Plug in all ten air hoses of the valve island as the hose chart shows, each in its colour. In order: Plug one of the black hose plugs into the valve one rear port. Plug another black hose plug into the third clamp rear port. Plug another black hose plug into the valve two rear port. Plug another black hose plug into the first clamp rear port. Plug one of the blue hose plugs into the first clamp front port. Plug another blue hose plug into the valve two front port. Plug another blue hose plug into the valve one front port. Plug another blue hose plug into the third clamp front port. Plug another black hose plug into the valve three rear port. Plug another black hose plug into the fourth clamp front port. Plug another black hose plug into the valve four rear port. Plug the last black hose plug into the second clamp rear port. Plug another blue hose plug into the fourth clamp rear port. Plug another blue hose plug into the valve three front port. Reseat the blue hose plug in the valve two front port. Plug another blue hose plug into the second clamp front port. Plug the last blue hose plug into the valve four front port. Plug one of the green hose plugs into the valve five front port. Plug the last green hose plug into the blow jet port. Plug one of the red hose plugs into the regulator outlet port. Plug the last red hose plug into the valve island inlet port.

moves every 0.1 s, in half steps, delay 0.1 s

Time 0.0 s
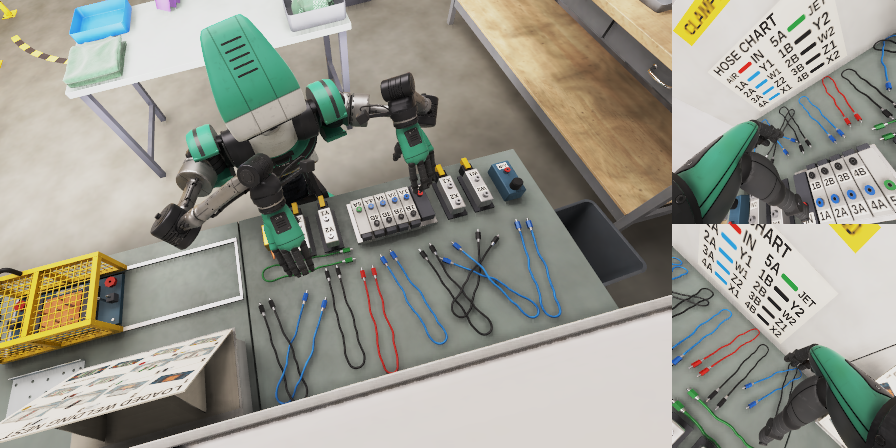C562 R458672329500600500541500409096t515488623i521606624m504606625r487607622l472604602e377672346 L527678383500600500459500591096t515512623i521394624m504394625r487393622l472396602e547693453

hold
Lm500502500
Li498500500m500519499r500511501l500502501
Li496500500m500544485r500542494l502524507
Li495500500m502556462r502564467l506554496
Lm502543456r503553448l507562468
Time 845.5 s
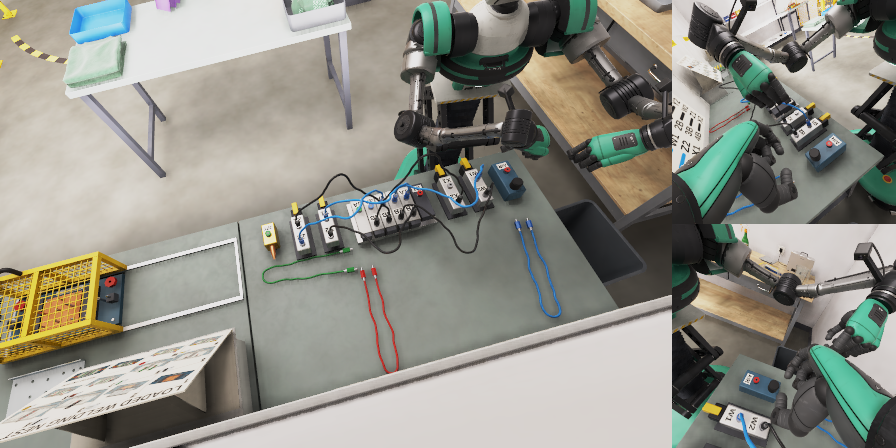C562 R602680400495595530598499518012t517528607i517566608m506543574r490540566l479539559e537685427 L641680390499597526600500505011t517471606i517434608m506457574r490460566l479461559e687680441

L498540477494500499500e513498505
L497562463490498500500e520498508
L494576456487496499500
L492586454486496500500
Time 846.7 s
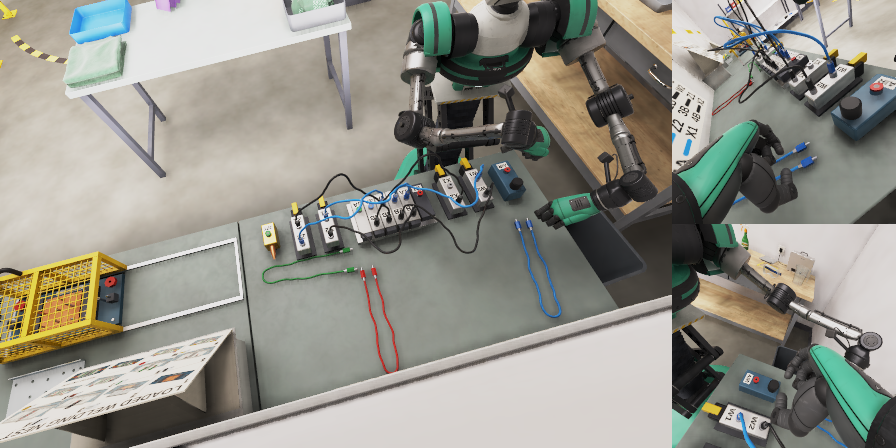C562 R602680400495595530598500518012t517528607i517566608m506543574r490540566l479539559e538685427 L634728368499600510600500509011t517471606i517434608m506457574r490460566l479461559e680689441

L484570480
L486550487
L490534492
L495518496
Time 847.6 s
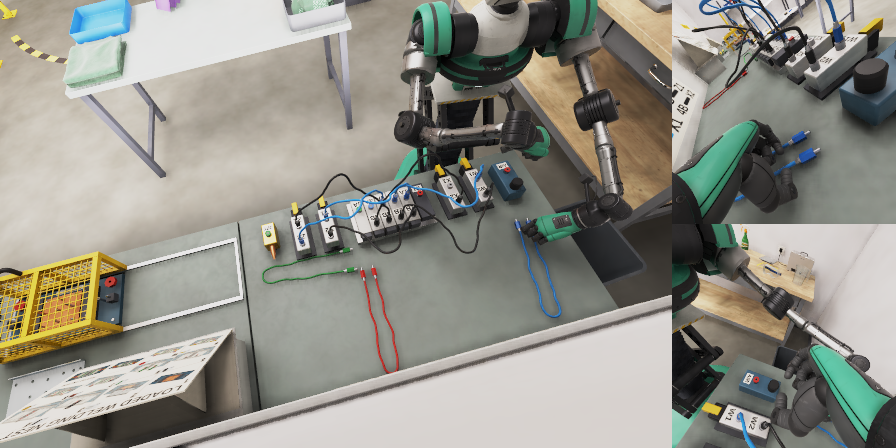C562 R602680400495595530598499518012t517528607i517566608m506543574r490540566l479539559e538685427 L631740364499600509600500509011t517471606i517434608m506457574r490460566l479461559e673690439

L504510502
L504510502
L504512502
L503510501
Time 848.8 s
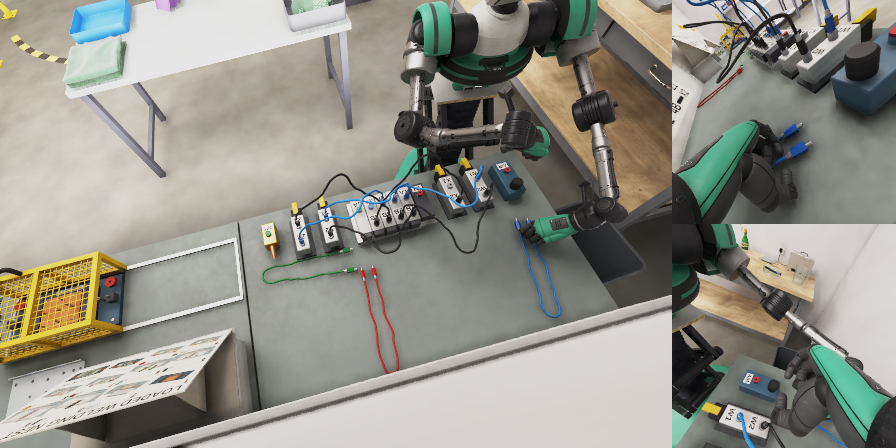C562 R602680400495595530598499518012t517528607i517566608m506543574r490540566l479539559e538685427 L633746366499600509600500507011t517471606i517434608m506457574r490460566l479461559e673692440

L510500508e517500503
L510498508503500501500
L509496506506500501500
L509500506508500502500
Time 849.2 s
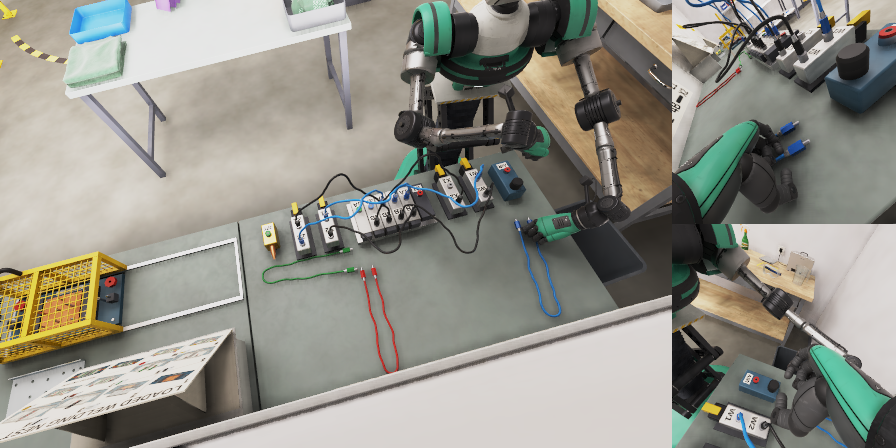C562 R602680400495595530598499518012t517528607i517566608m506543574r490540566l479539559e537685427 L635746367499599510600500507011t517471606i517434608m506457574r490460566l479461559e675692441

L509500506507500500500
L512500506507500500500
L512498506507500500500
L511498505510500500500
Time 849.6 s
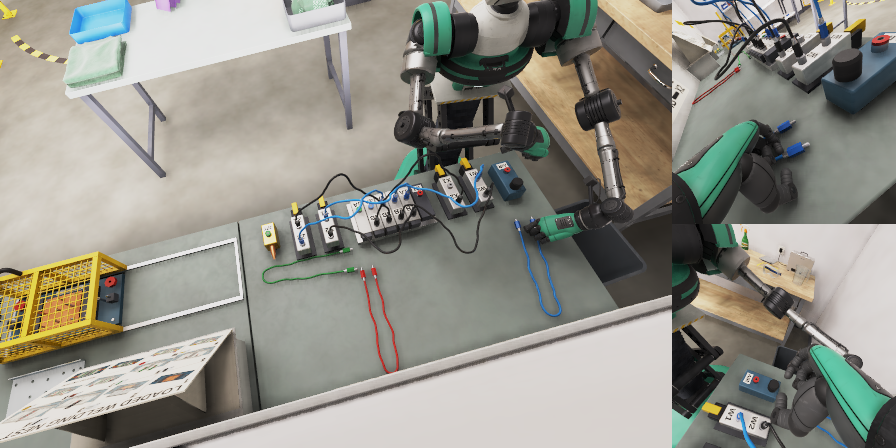C562 R602680400495595530598499518012t517528607i517566608m506543574r490540566l479539559e537685427 L637746368499599516600500507011t517471606i517434608m506457574r490460566l479461559e674690440

L504496502510500500500
L496496501510500500500
L490494500507500500500
L493494500506500501500
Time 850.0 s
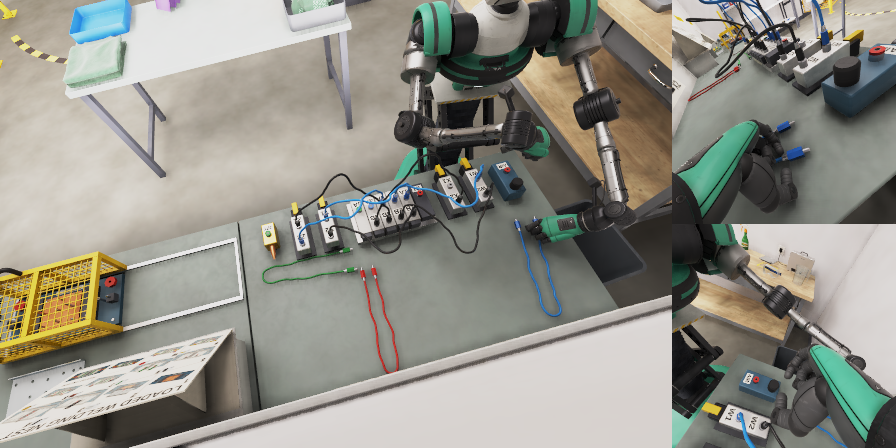C562 R602680400495595530598499518012t517528607i517566608m506543574r490540566l479539559e537685427 L637745369498597523600500507011t517471606i517434608m506457574r490460566l479461559e669686437

L497496499504500499500
L498498501
hold
hold
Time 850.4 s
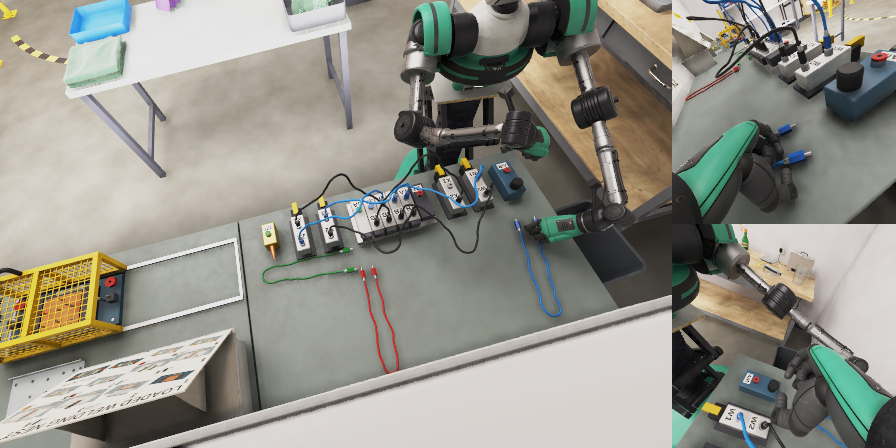C562 R602680400495595530598499518012t517528607i517566608m506543574r490540566l479539559e537685427 L636745369498597525600500507011t517471606i517434608m506457574r490460566l479461559e667684436

hold
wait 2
L498500501500506500500
L499500506500512500500
L497498509501514502500
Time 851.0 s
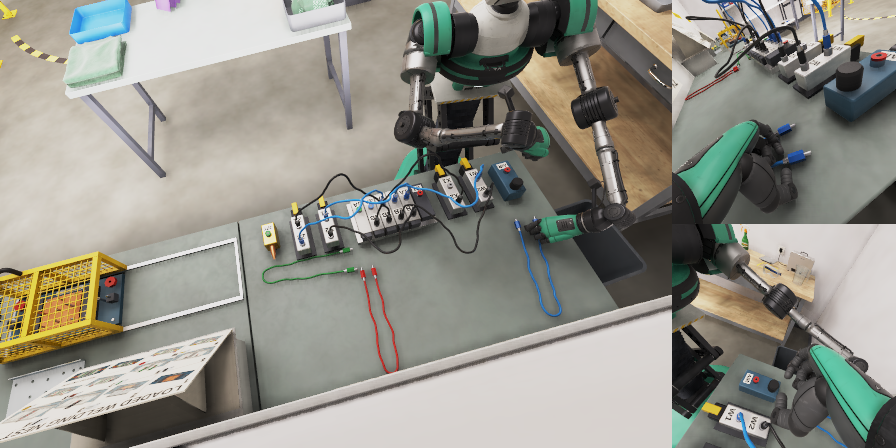C562 R602680400495595530598500518012t517528607i517566608m506543574r490540566l479539559e537685427 L636745369499597525600500505011t517471606i517434608m506457574r490460566l479461559e664682435

L499498513
L499498513502506499500
L503502515502506499500
L502502513
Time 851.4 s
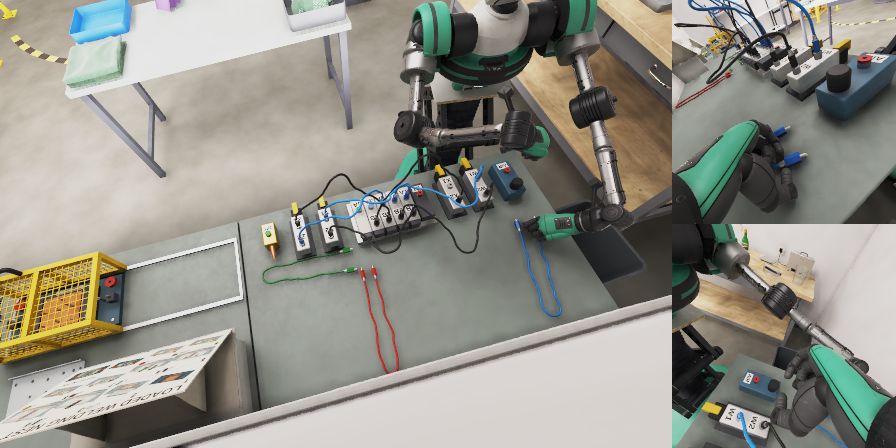C562 R602680400495595530598499517012t517528607i517566608m506543574r490540566l479539559e537685427 L636744371501597525600500499011t517471606i517434608m506457574r490460566l479461559e666684436

L500504514
L500502510
L499502506
L501502502
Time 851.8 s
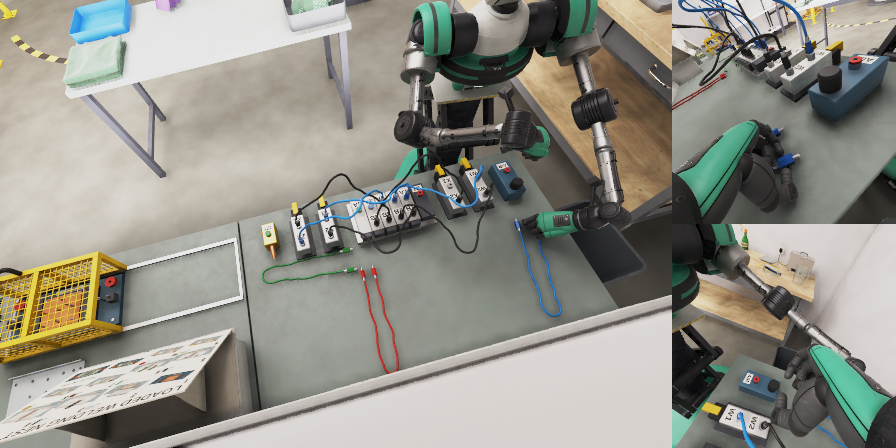C562 R602680400495595530598499518012t517528607i517566608m506543574r490540566l479539559e537685427 L636745374501597525600500497011t517471606i517434608m506457574r490460566l479461559e670688438

L500502500
hold
hold
Li500501500
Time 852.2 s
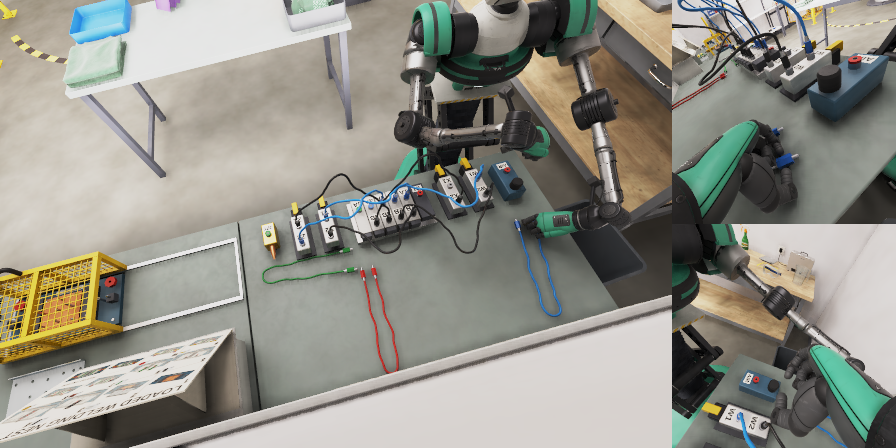C562 R602680400495595530598499518012t517528607i517566608m506543574r490540566l479539559e537685427 L636746374501597526600500497011t517471606i517434608m506457574r490460566l479461559e669688438

Lt500495500i500505500
hold
Li501505500
Li501505500
Li501505500
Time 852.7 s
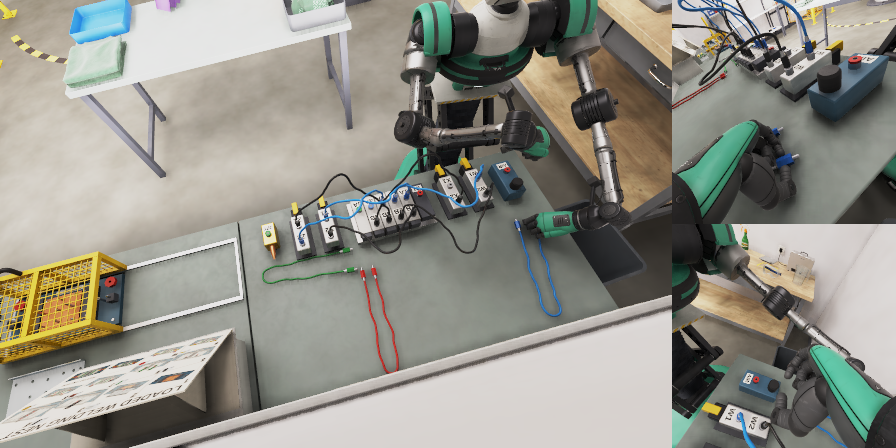C562 R602680400495595530598499518012t517528607i517566608m506543574r490540566l479539559e537685427 L636746374501597526600500497004t517467606i518439608m506457574r490460566l479461559e669688438

Lt500500499i500504498m500500499
Lt501493495i501508494m500500497r500500497l500500498
Lt502489493i502511492
Lt501491496i501507496m500500497l501500497
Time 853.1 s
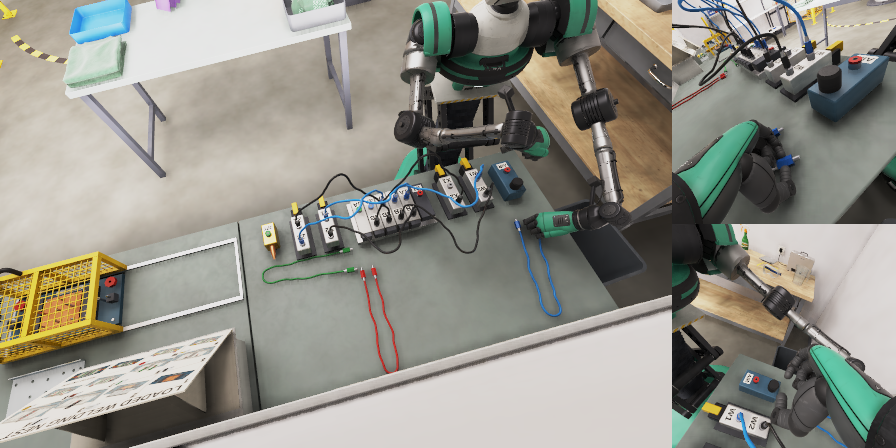C562 R602680400495595530598499518012t517528607i517566608m506543574r490540566l479539559e537685427 L636745374501597526600500497003t518467605i518442607m507457573r490459565l479461558e669688438

Lt501489496i502510496m500500497r500500497
Lt500489495i502511495m500500497l501499498
Lt500488494i502512494m500500497r500500497l500500498
Lt500487494i502513493m500500497r500500497l500500498
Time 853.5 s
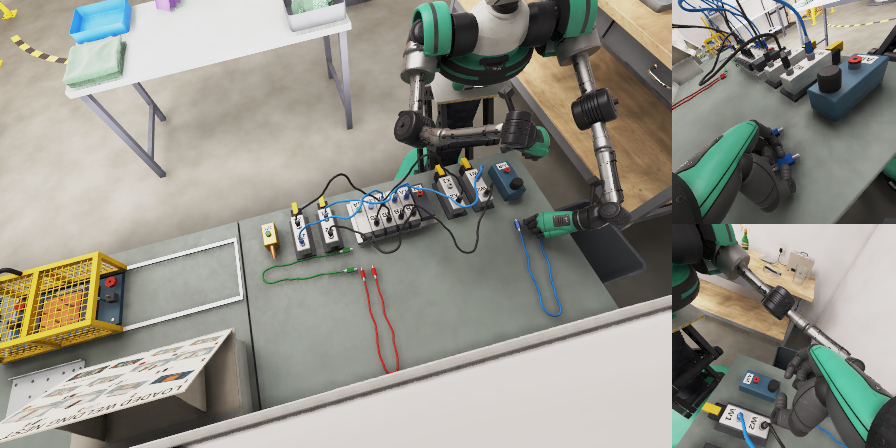C562 R602680400495595530598499518012t517528607i517566608m506543574r490540566l479539559e537685427 L636745374501597526600500497002t518466606i518442608m507457569r490460561l479460556e669688438

hold
Lt501486493i503514492m500500497r500499498l500499498
hold
Lt503485491i498514491m500499498r499499498
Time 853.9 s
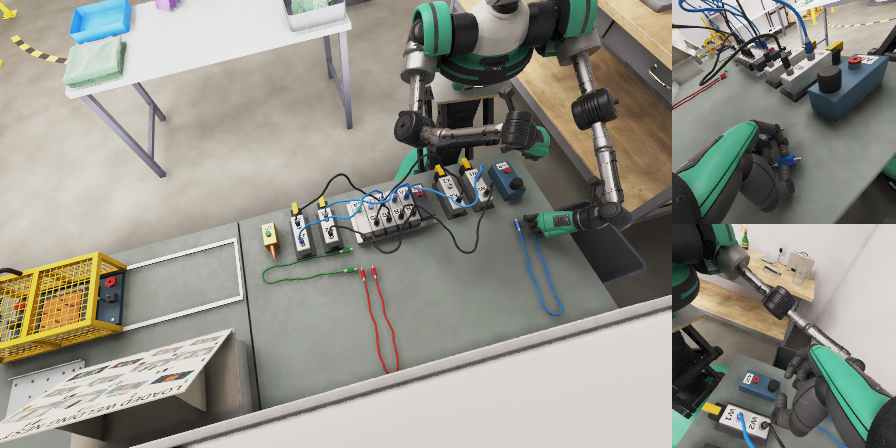C562 R602680400495595530598499518012t517528607i517566608m506543574r490540566l479539559e537685427 L636745374501597526600500497002t516466606i520442608m507457566r490459559l479460553e670688438

Lt503488493i503511493m500499498l500499499
Lt503487493i503513493r499499498l500499499
Lt502485492i502514491l500499499
Lt502483491i501516490m500499499r500499499l500499499
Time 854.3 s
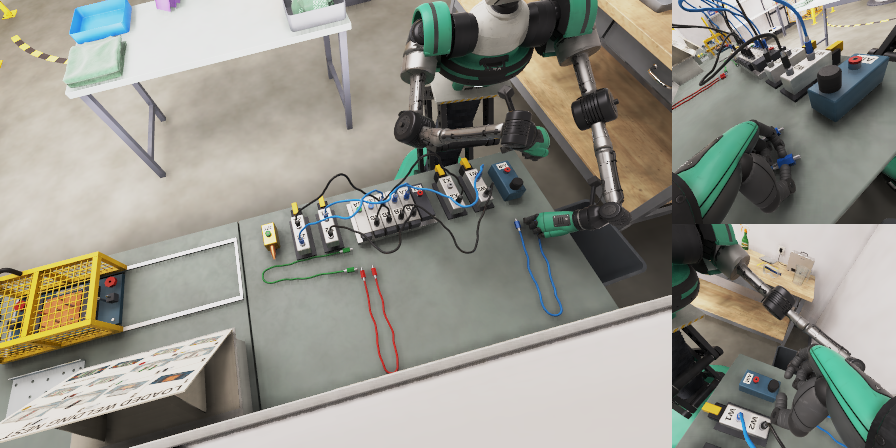C562 R602680400495595530598499518012t517528607i517566608m506543574r490540566l479539559e537685427 L636745374501597526600500497002t518466606i519442608m507456563r490458557l478459552e669688438

Lr500499499
hold
hold
R509508484498502501500e498492497 L499496503
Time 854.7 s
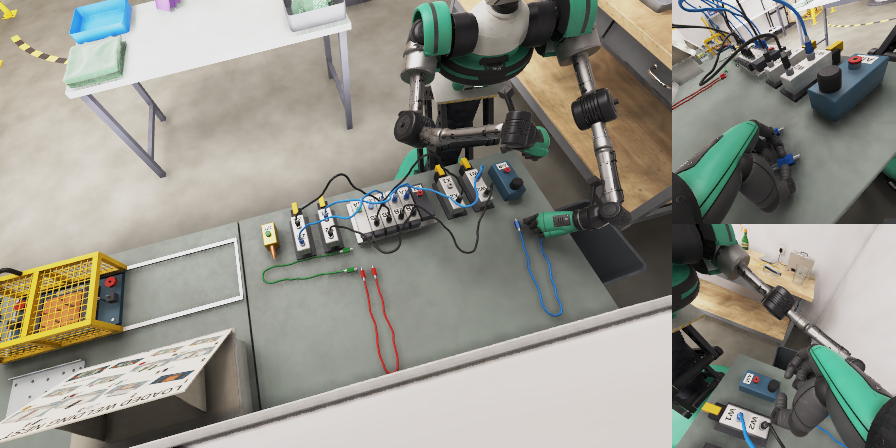C562 R602680400495595530598499518012t517528607i517566608m506543574r490540566l479539559e537685427 L636745373501597526600500497003t518466606i520442608m507455563r490457556l478458551e670687438

R517518464497506499500e495480493 L499490503
R524532444494510499500e494470492 L503482501t502485492i501514491
R528542435492512498500 L506474501t501490495i500510494r500499499l500500499
R529554433492512498500 L511476505t501493496i499508495
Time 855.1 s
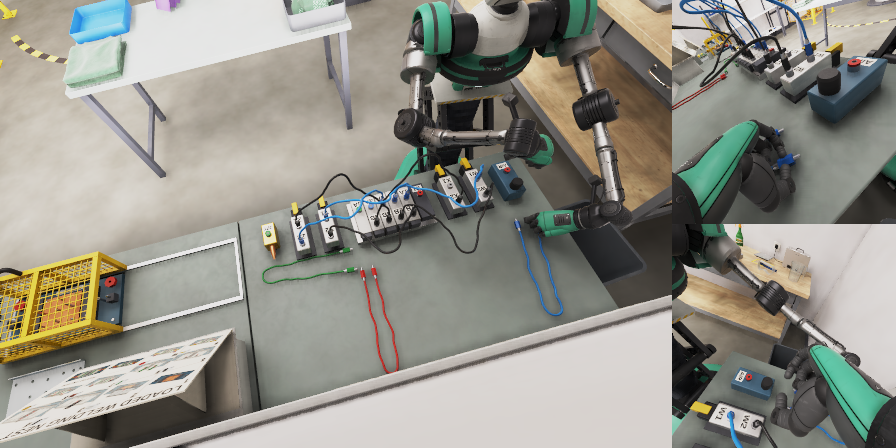C562 R606685392496596528599500513012t517528607i517566608m506543574r490540566l479539559e538681426 L637743374501597526600500497003t518466606i520442609m507455563r490457556l478458551e672688438

R530562438492512498500 L517482507i500508495
R530570445493508500500 L522484507
R529576453496504501500 L522486507i501507496
R528582463 L523486508
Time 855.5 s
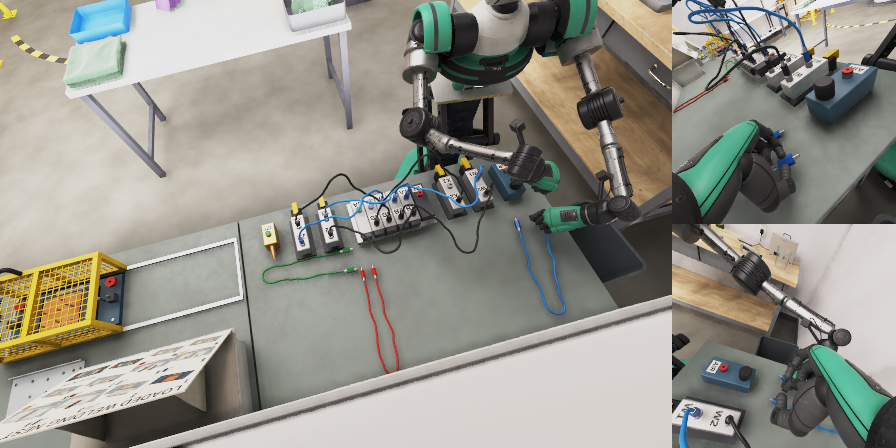C562 R612697380498597525600500507012t517528607i517566608m506543574r490540566l479539559e544681425 L640739375501597525600500497003t518466606i518442608m507455563r490456555l478458550e676689440

R527586469 L521488510
R525590476 L522488511
R524590478 L522490511
R520592484 L524490510
